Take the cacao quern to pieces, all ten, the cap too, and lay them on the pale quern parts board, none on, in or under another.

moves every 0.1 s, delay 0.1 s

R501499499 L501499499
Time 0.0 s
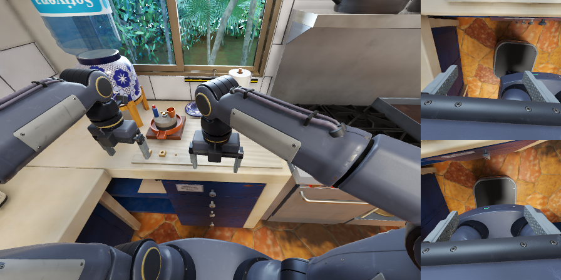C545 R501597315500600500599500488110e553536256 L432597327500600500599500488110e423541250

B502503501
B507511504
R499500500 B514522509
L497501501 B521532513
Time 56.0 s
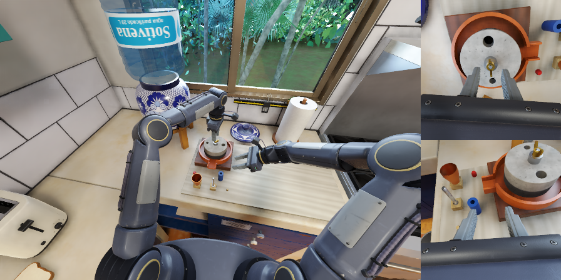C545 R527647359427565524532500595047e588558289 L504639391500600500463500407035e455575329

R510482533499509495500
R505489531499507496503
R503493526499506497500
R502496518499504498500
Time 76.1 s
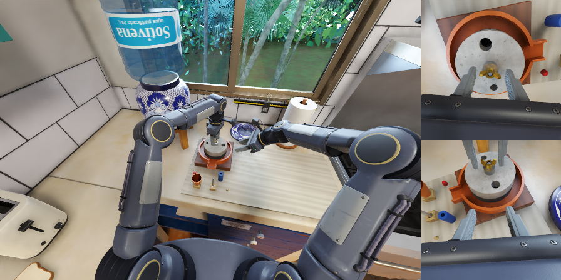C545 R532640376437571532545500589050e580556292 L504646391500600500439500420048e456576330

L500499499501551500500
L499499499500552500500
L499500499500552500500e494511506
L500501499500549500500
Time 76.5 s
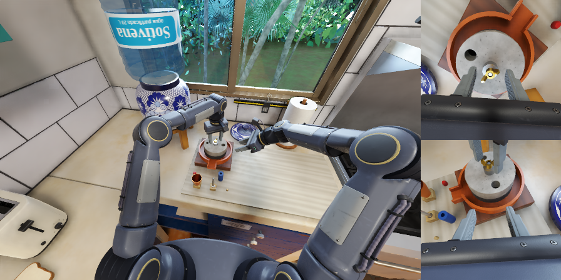C545 R532640376437571532545500589050e580556292 L504645391500600500401500485048e453578331

L500500499500543500500
L500499499500534500500
L500500498500525500500
L499500498500516500500
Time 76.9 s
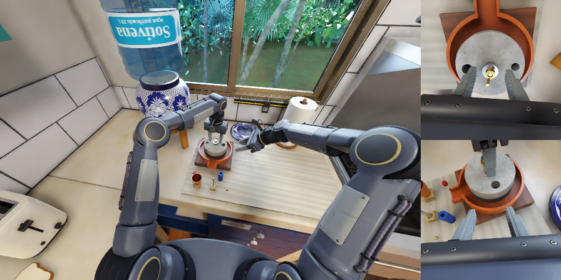C545 R532639376437571532545500589050e580556292 L504645391500600500409500542048e452580332

hold
hold
hold
L500499499500500499460
L500499499500500500460
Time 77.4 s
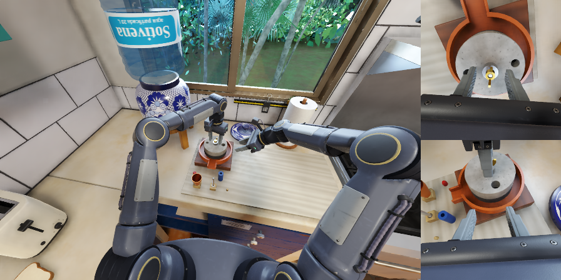C545 R532639376437571532545500589050e580556292 L504646391500600500414500551048e452580332

L499499499500500500460
hold
L499500499500500500465
hold
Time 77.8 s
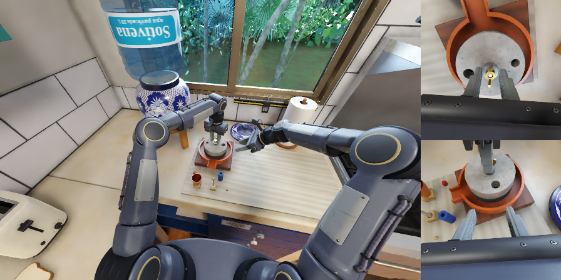C545 R532639376437571532545500589050e580556292 L504645391500600500414500551021e452580332

hold
hold
L499499499500494500500
L499499499500484500500
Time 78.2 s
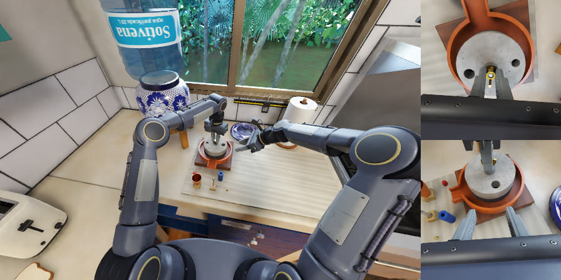C545 R532639376437571532545500589050e580556292 L504645391500600500413500550015e452580332

L498499499500473500500
L498499499500462500500
L498499499500454500500
L498499499500448500500
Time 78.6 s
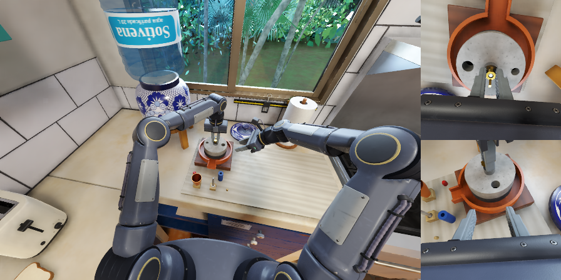C545 R532639376437571532545500589050e580556292 L504645391500600500400500498015e453578331

L498499499500445501500
L498498499500445501500
L498498499500445501500
L497498499500444501500
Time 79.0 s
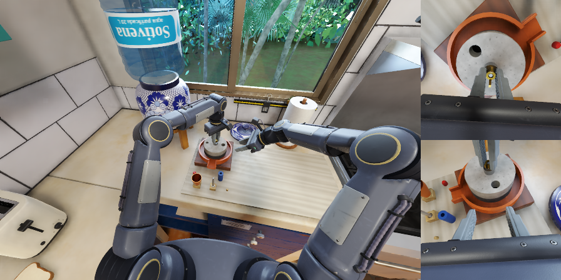C545 R532639376437571532545500589050e580556292 L505645391500600500432500426015e456575329

L497498499500444501500
L497498498500444501500e505497498
L497498498500445501500
L497497498500445500500
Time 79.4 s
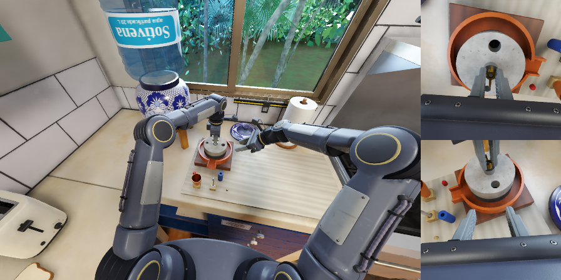C545 R532640376437571532545500589050e580556292 L505646391500600500508500400015e458573328

L497497498500444500500
L497497497499444501500
L498497497499445501500
L498497497499444500500
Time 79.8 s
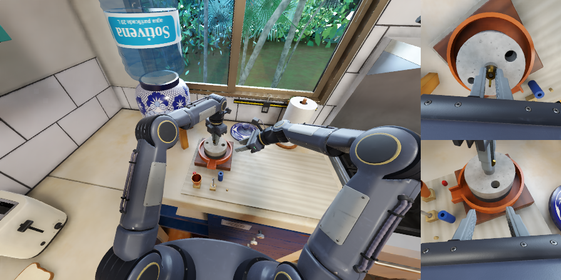C545 R532640376437571532545500589050e580556292 L504646391500600500578500437015e461571326

L498497497500444500500
L498497497500443500500
L498497497499444500500
L497497497499445500500
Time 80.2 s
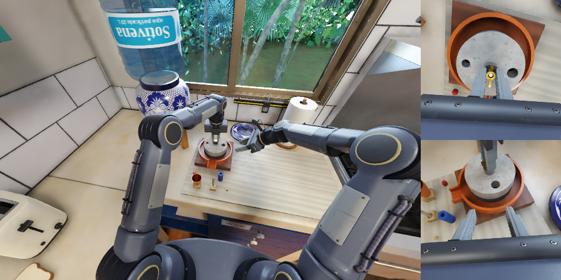C545 R532640376437571532545500589050e580556292 L504645391500600501599500515015e465570324

L498496497499444500500
L498496497499445500500
L498496497500445500500
L498496497500444500500
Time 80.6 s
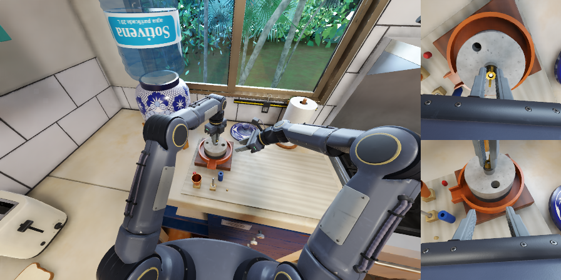C545 R532640376437571532545500589050e580556292 L504645391501600500565500576015e468569322

L498496498500444500500
L498496498499444500500
L498496498500445500500
L498496498500444501500e508502498
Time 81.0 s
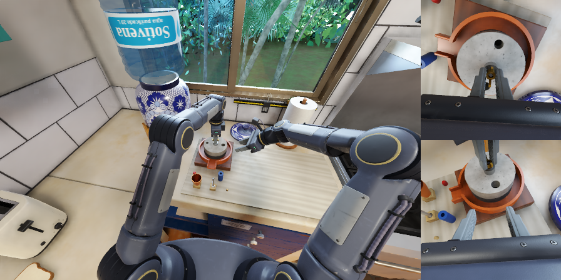C545 R532640376437571532545500589050e580556292 L504645391501600500478500598015e474568320

L498496498500449501500
L499495498500455500500
L499495499500463500500
L499496499500473500500
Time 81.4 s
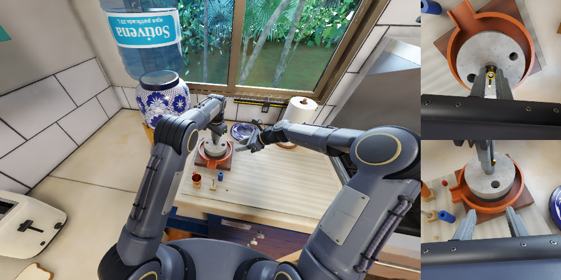C545 R532639376437571532545500589050e580556292 L504645390500600500423500564015e477568319

L499496499500483500500
L499496499500492500500
hold
hold
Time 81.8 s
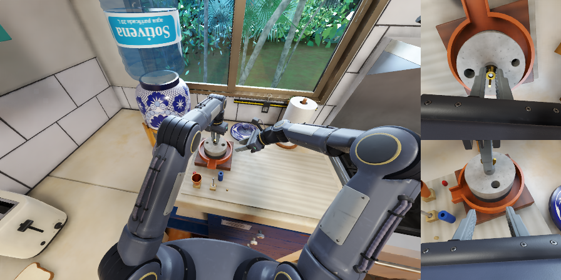C545 R532639376437571532545500589050e580556292 L504645391500600500414500551015e478568319

hold
hold
L499499499
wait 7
L499499499500500500533
hold
hold
hold
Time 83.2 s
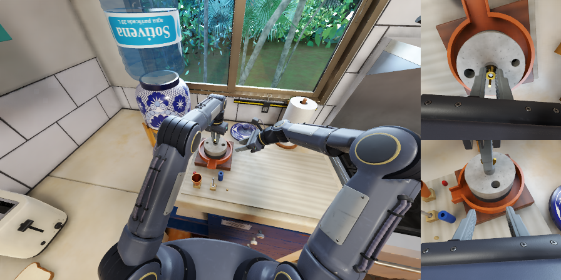C545 R532640376437571532545500589050e580556292 L504645391500600500414500551026e478568319

hold
hold
L500499499500502500500
L499498499500511500500
